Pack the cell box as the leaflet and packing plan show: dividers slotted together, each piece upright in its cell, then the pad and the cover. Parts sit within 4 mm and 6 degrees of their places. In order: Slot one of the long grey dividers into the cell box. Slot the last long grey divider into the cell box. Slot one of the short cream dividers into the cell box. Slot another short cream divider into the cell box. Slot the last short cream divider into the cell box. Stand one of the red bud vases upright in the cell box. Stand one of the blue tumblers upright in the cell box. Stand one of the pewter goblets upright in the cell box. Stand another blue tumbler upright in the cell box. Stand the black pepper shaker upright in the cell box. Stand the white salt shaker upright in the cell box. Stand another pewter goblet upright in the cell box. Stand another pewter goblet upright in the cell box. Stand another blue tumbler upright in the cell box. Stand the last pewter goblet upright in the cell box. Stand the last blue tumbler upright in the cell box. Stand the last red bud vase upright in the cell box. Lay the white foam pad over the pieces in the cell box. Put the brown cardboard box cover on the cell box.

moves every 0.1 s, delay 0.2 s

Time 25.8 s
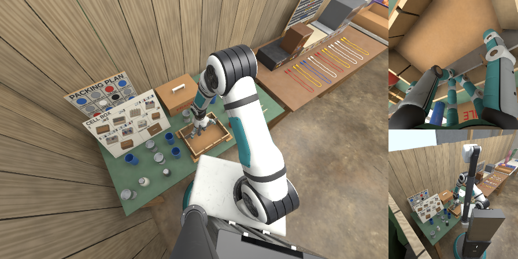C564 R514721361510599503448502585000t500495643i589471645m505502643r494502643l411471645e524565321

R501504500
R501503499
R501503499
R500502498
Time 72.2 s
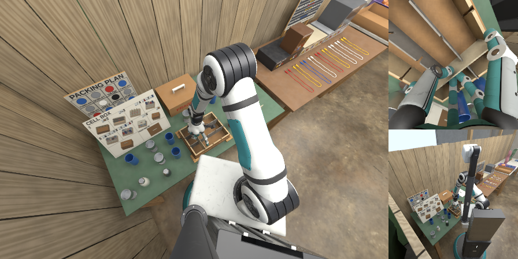C564 R505719344501599487412494453007t500488647i590471644m508508647r493509647l410471644e522562318

Ri513495491r498504500l487495491
Ri509497493l490497493
Ri507498494m500501500l495498495
Rr500499500
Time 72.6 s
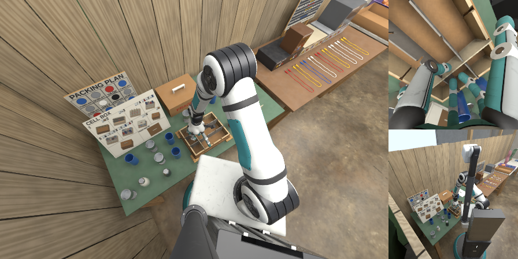C564 R505719344501599487412494453024t500480647i608465634m512515647r488517646l391464633e522562318

Rl499500499
Ri502499498l496499496
Rl496499496
R501496499
R502490499501501500500i501500499l496499496
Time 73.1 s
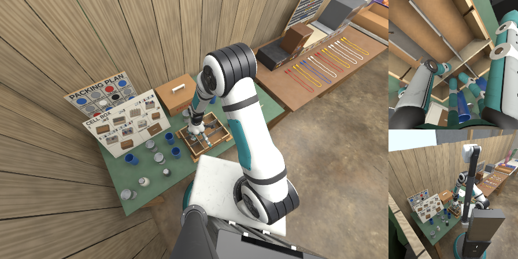C564 R505719344501599487412494453024t500480647i611464631m512516647r488516646l390464632e522562318

R504482500502503500500l496499496
R507475502503504500500
R512474506503506499500
R518482508502510499500
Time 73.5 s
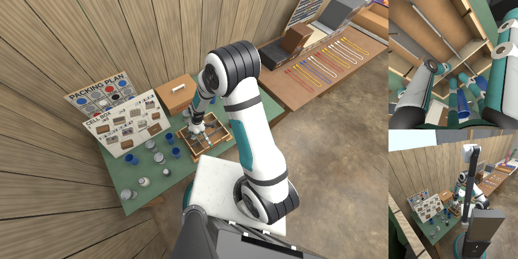C564 R506715345501599488411495455024t500480647i612464630m512516647r488516646l390464632e524559316

R524490511502514499500t500503500m498498500r502499500l497499497
R533495515501516499500t500503499m499498499r501499500l498499498
R540498518501517499500t500509496i499500500m495493496r505494497l499500499
R542501519501517499500t500501500i501499499m499499500r501499500l497499497
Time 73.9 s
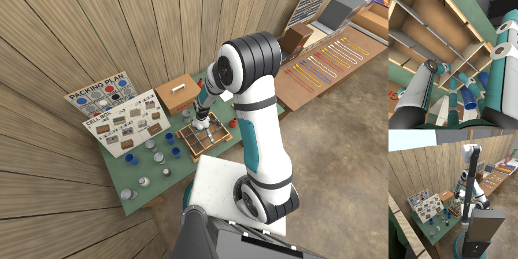C564 R513707349500600492405498468023t500481647i612464631m511516647r488516646l390464632e530552313

R541501518501517499500t500503499m498498499r502498499l498499498
R541499517502517499500t500496502m502503502r498502502l497499497
R542498517502517499500t500498501m501501501r499501501l496499496
R542498518501517499500i501500499
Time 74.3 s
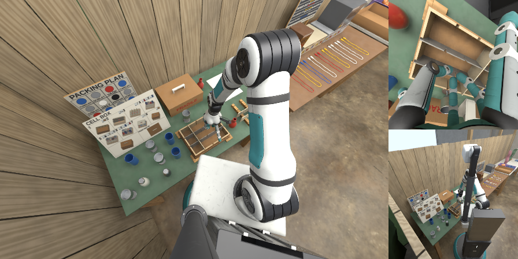C564 R530707357499600493400499493015t500485645i610464631m509513646r491513645l390464632e541553317

R541498519501517499500
R541498520502517499500
R542498519502518499500i502500498
R542497518501518499500
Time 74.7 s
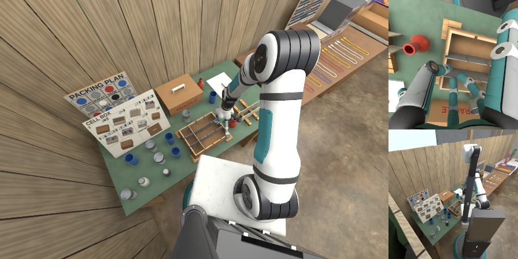C564 R548707365498600495402499519018t500483646i612464630m510514646r490514646l389464631e551554319

R542497518501517499500i503499497
R543499519501517498500
R542501518501517498500
R540499518502517499500i502499498
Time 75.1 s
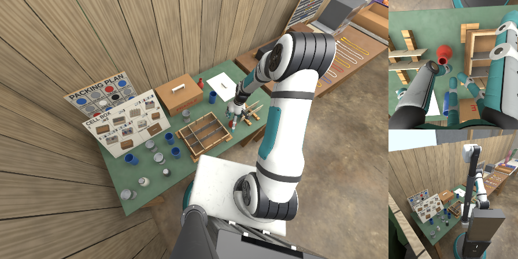C564 R566706374498600497410500544018t500483646i611464631m510514647r490514646l389464631e561557321

R540498517502517499500
R540498517502517499500
R538501517501517499500
R535502516501515499500
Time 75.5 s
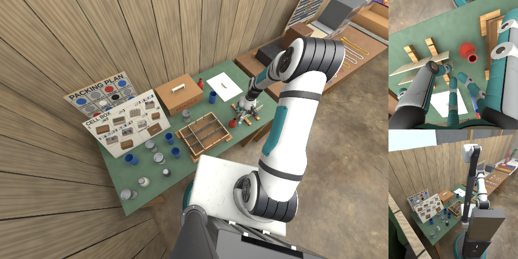C564 R583706382499600499424500566018t500483646i613463629m510514647r490514646l389464631e570561323

R532505515501513499500
R530511514501510499500
R525518512500506500500
R516522508500503500500
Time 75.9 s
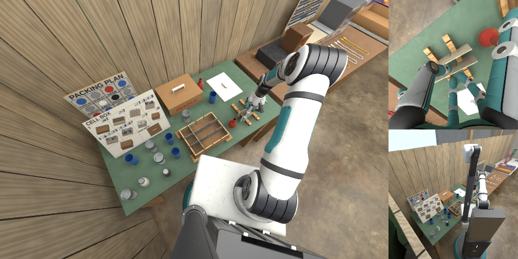C564 R599707389500600500441500581018t500483646i613463629m510514647r490514646l389464631e578568325

R507521504
R502514499
R500506498
R500502498
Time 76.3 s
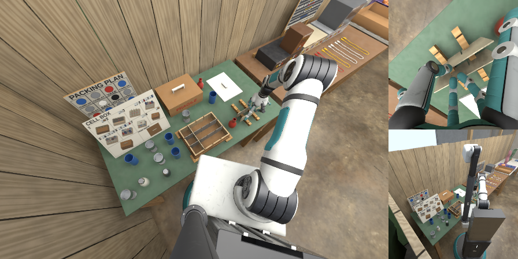C564 R606716393500600500446500584018t500483646i613463629m510514647r490514646l389464631e582578329

hold
hold
hold
hold
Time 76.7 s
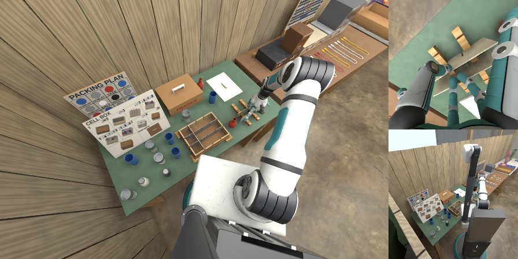C564 R606718393500600500446500584018t500483646i613463629m510514647r490514646l389464631e582579329

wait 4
R501502497
R501505496
R500507496
R500507497t500501500r501499500l498499498
R499507498t500503499i499500501m499498499r501498499
R500506498t500501500m500499500r500499500
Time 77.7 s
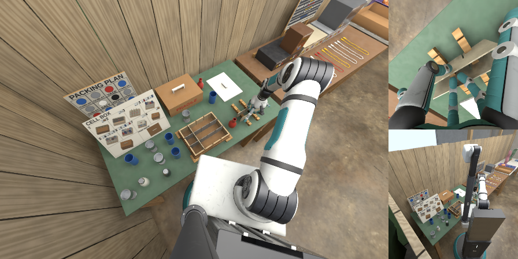C564 R606720392500600500446500584018t500483646i613463629m510514647r490514646l389464631e583580330

Rl498499498
Rr500500501
Rm499499500
R500499499t500502499m498498499r501499499
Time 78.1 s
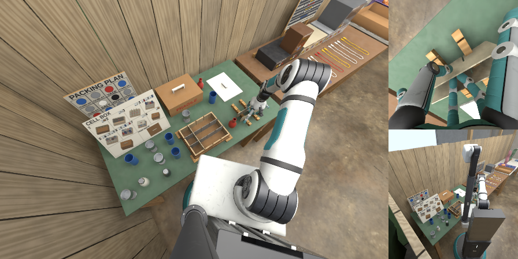C564 R606723392500600500446500584016t500485646i613463629m510513646r490513646l389464631e583582330

Rt500506497i498501502m496496497r503496497l502501502
Rt500502500i500500499m499498500r502497500l500500499
Rt500502501i501500499m498498501r502498501
Rt500501502r502498502l499499498
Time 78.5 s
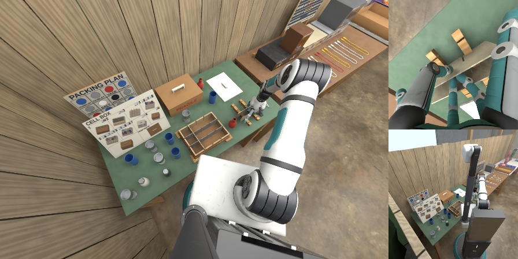C564 R606723392500600500446500584010t500488645i612464630m507510645r492511645l388464630e583582330

Rt500503501m498497501r503497500
Rt500504500m497496500r504496500l499500500
Rt500505500m496495500r505494501
Rt500505500m495494502r505494502
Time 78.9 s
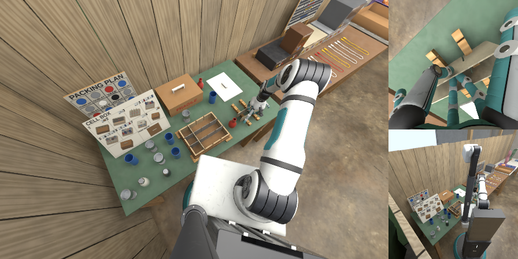C564 R606723392500600500446500584006t500490647i613463629m507509647r493509647l388463629e583582330

Rt500505496i498501502m495495496r505494495l502501502
Rt500511492i494502505m492491490r508490490l504501504
Rt500516488i494502505m489487485r510487486l507502506
Rt500515490i494502505m490488488r510488488
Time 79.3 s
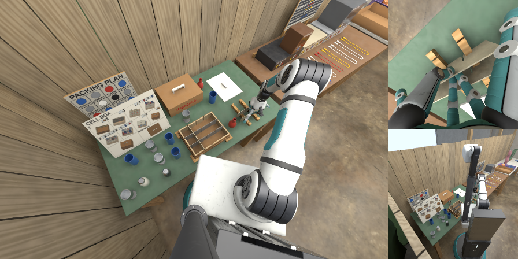C564 R606723392500600500446500584002t500491647i613464629m506506650r494507650l388464630e583582330

Rt500515491i494502505m489487490r510486489l506502505
Ri494502505l506502505
Ri494502504l506502505
Ri494502504l506502504
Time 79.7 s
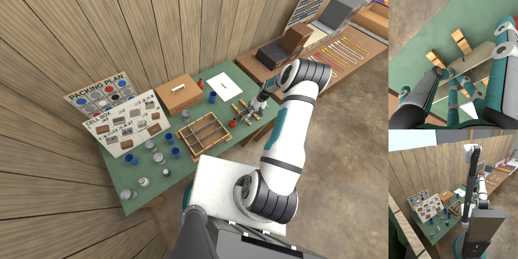C564 R606723392500600500446500584001t500494645i605466636m506507647r494507647l394466636e583582330

Ri493502504l503501502
Ri493502504
Ri493502504l503501502
R500498499i493502504
